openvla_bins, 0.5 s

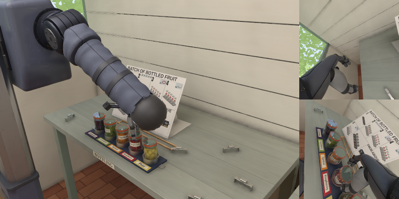R -65 142 1183, 6 92 39, 2 -39 92, 68, tips 15 5 124, 24 89 125, 6 88 125, -10 40 64, -22 40 58. L -485 -222 1538, 6 92 40, -36 39 -85, 69, tips 16 -5 125, 23 -88 125, 7 -89 126, -10 -40 66, -21 -39 60. Base. Camera 700, -6 -92 -40

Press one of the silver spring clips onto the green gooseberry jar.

139 99 114 128 128 128 183 128 128 128 128 128 128 128 128 128 128 128 129 128 127 129 128 128 128 128 128 128 183 128 128 128 128 128 128 128 128 128 128 128 128 128 128 128 128 128 128
